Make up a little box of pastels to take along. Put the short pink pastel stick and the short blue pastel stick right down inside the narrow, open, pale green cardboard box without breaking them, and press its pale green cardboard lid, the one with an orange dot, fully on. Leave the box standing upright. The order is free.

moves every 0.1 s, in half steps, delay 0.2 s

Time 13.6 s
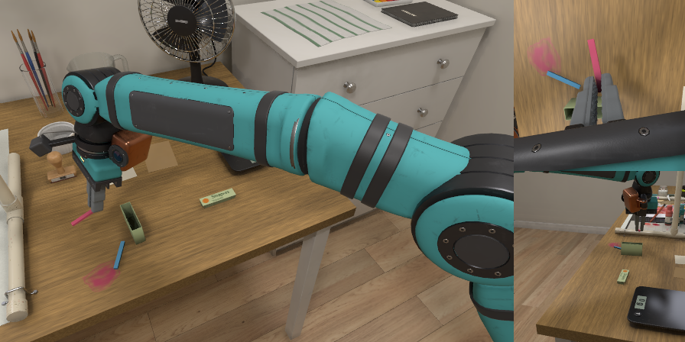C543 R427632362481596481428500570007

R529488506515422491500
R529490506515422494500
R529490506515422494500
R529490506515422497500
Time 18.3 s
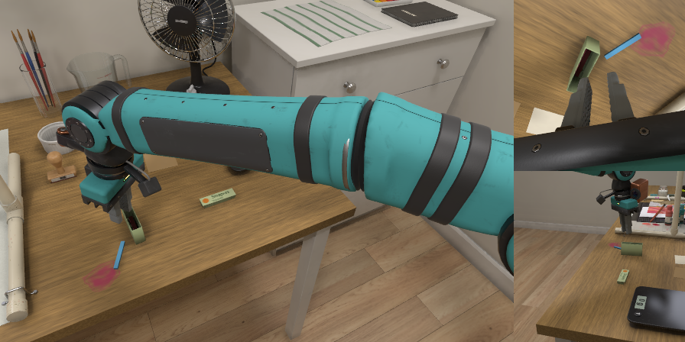C543 R439633357488599504472501404020

R498506467500424474500
R498504467503424474500
R498506467506424474500
R497506469509424474500
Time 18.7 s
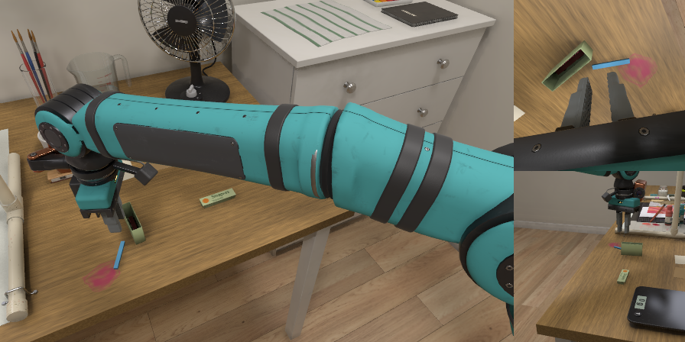C543 R439634352502600501514501401020

R498504467512424476500
R498504470513424477500
R500506469516422480500
R500506469519422480500
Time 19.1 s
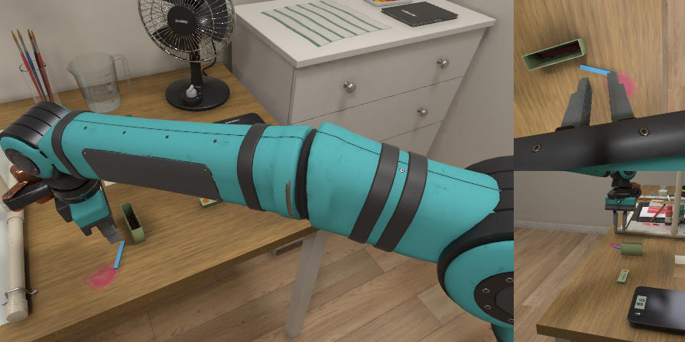C543 R438635347514599509553500415020

R498506467521422484500
R497504469523424485500
R497504469523424488500
R498504470524426489500
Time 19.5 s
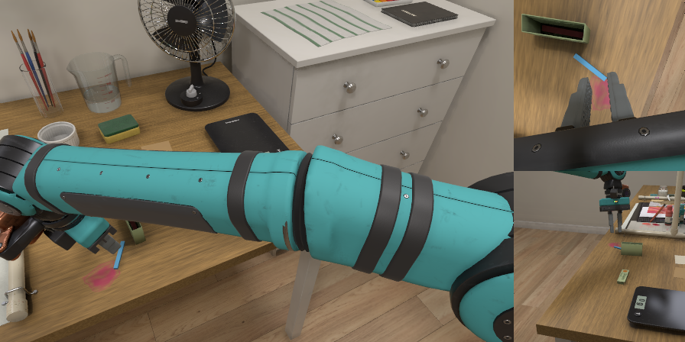C543 R438637342516595528586500449020

R498504470523430493500
R499504473521438496500
R501500477517450498500
R501502483514460499500
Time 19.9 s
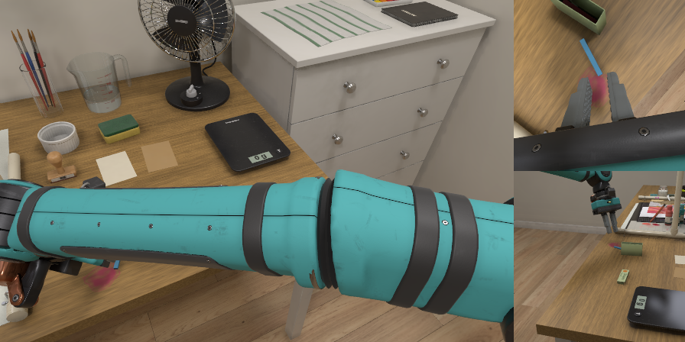C543 R437638338508590543598500481020

hold
R501498493504486501500
hold
hold
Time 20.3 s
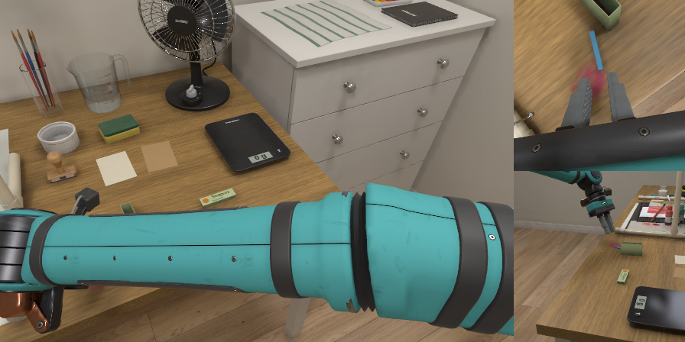C543 R437639336499587550600500503020

hold
hold
R504514511
R504534524
R504554537500498500500
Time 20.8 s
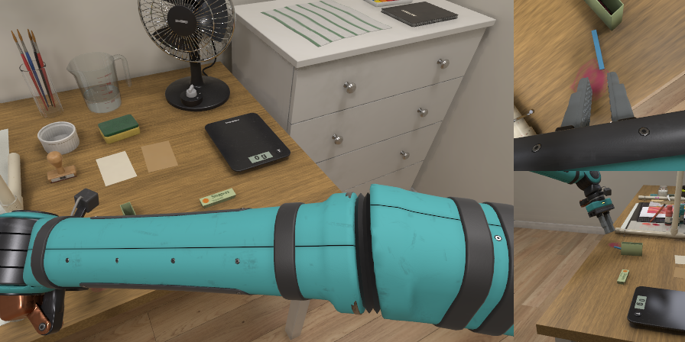C543 R437639335498586550600500504020

R504562539
R502556535
R503544528
R502526517
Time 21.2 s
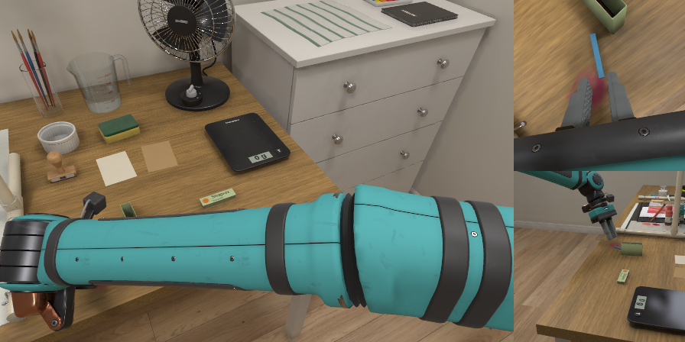C543 R437647341498587550600500504020

hold
hold
hold
R503498500500500500487
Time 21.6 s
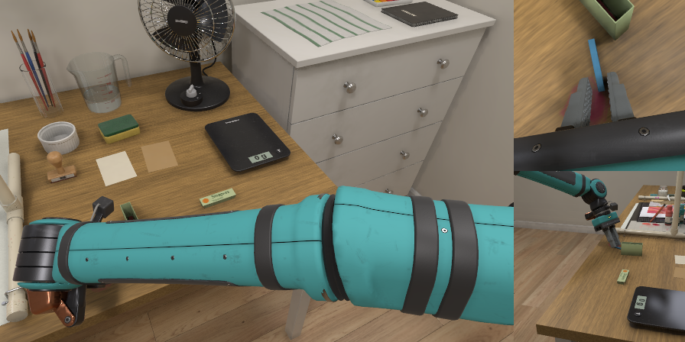C543 R437652343498587550600500505020

hold
hold
hold
hold
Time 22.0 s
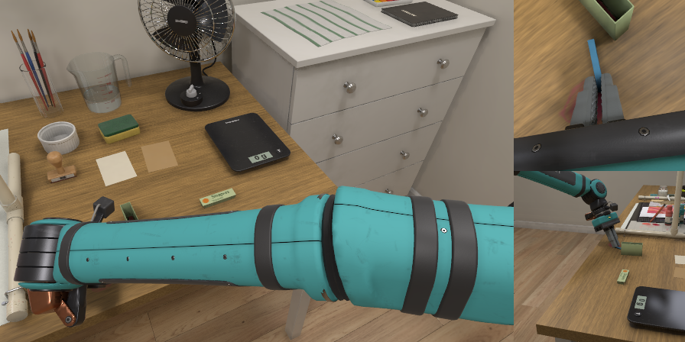C543 R437652343498587550600500505007

hold
R503478503496498499500
R503456505490496500500
R506424515483490499500
R507404523473484498500
R510402539464472496500
R514416553457462493500
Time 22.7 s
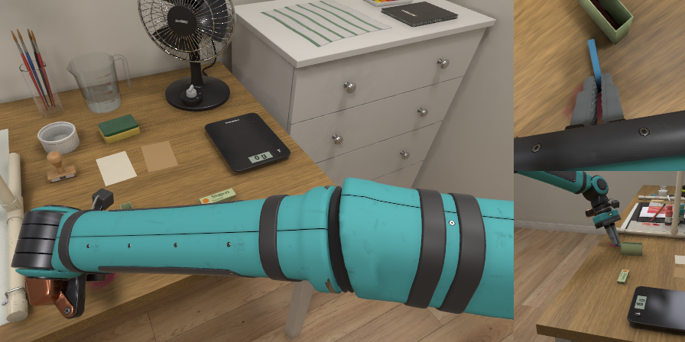C543 R437647344497588547600500506007

R516438562454454490500
R516456565455450489500
R515468561460454488500
R513476554466458488500
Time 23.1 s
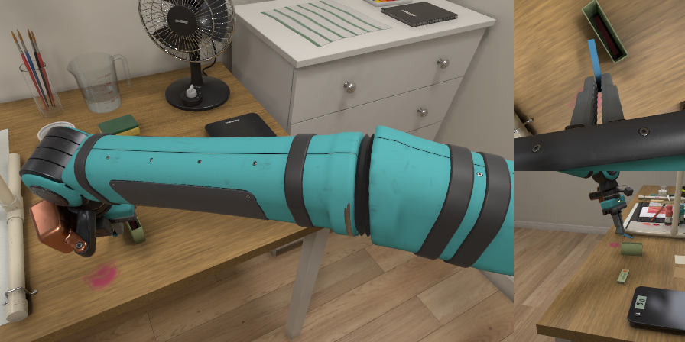C543 R439634351494596527597499524007

R511480543473466488500
R511486534480474489500
R506490521488484493500
hold
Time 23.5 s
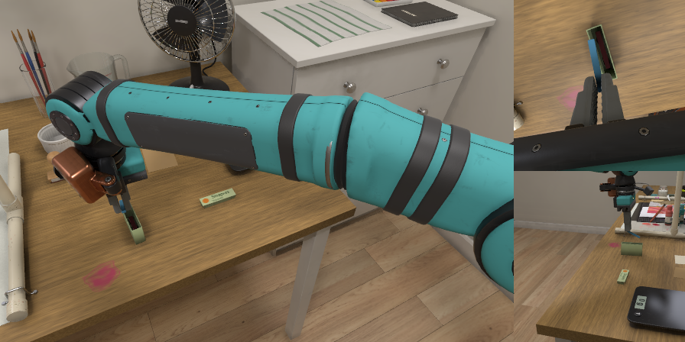C543 R440630360497600506589500546007

hold
hold
hold
R504506498488500493500
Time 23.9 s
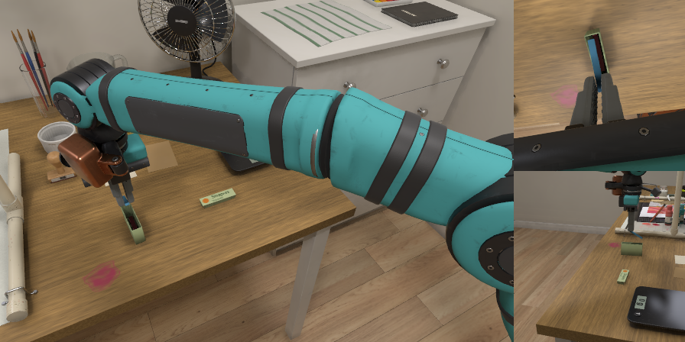C543 R441629363500600500585500552007

R503518497477500487500
R503538500470500480500
R500552503468498479500
R499550504473500483500
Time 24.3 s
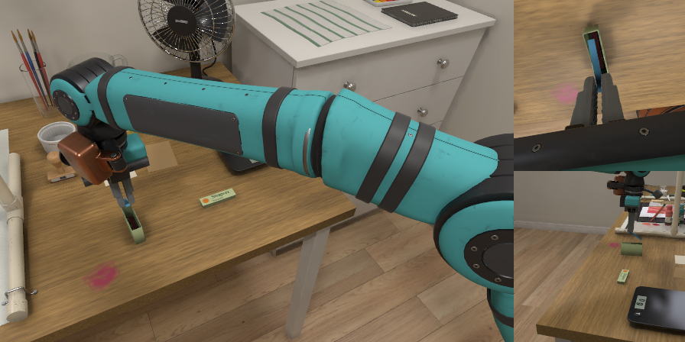C543 R441631363505600492585500552007

R499544504479500488500
R500528503
R502512501
hold
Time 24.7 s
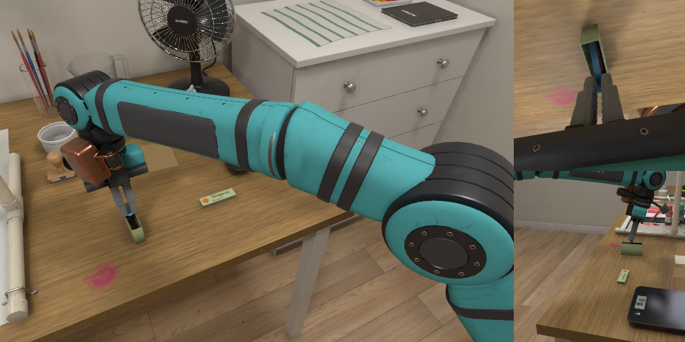C543 R441639364513597480585500552007

hold
R501496498500500500519
hold
hold
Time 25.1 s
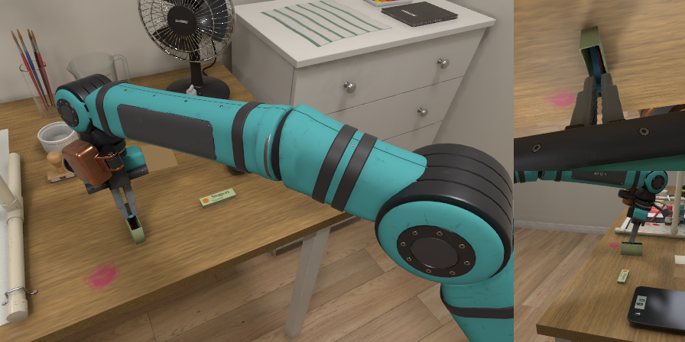C543 R441640364514597478585500552007

R503496500
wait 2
R509480502502510501516
R518464507503524503500
R533452517506544502500
